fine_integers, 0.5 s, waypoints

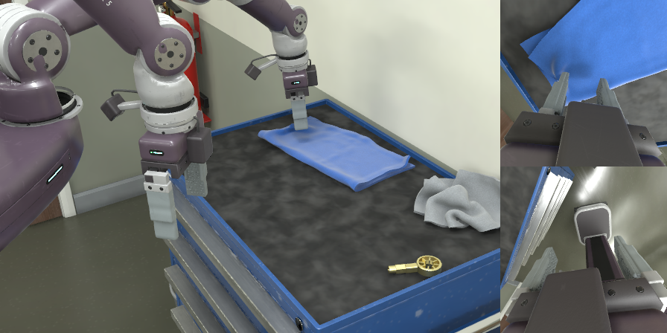R 344 64 225, 0 0 -100, 0 -100 0, 94. L 347 683 62, 7 7 -99, 30 -95 -4, 47. Camera 685 -619 708, -29 82 -49, 95 30 -6
34427,6428,22510,31392,0,-27,9400,34740,68328,6247,-30453,-4707,-1270,4696

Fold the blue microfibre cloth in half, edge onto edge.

34437,6441,22502,31406,0,-13,9400,37222,63699,5545,-30930,3971,-421,4296
